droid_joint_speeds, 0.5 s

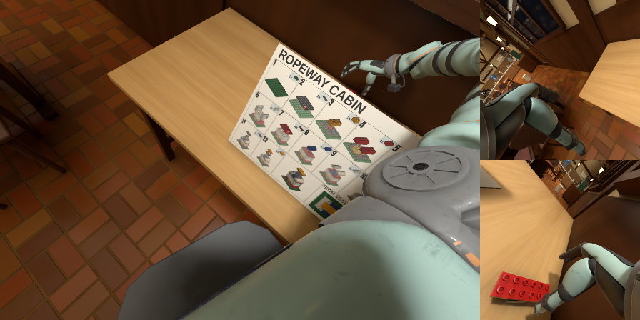R joints 49 97 -96 59 8 45 65, 407 -692 774, 9 -4 -100, 98 19 8, 81, tips 13 -10 103, 18 86 105, 3 90 105. L joints 149 49 -94 100 131 -95 109, 468 2 1179, 0 0 -100, -100 0 0, 81, tips 13 10 103, 18 -89 104, 3 -90 105. Torso joints 181. Base. Head -30 55. Camera 157 -39 1275, 32 -29 -90, -49 -87 10

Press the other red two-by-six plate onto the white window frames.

[0.16, -0.10, -0.26, -0.34, -0.48, 0.81, -0.45, 0.00, 0.000, 0.000, 0.000, 0.000, 0.000, 0.000, 0.000, 0.000, 0.000, 0.02, 0.00, 0.00, -0.01, 0.02, -0.02, 0.00, 0.00, 0.000, 0.000, 0.000, 0.000, 0.000, 0.000, 0.000, 0.000, 0.000, -0.005, 0.000, 0.000, 0.000, 0.00, 0.00]
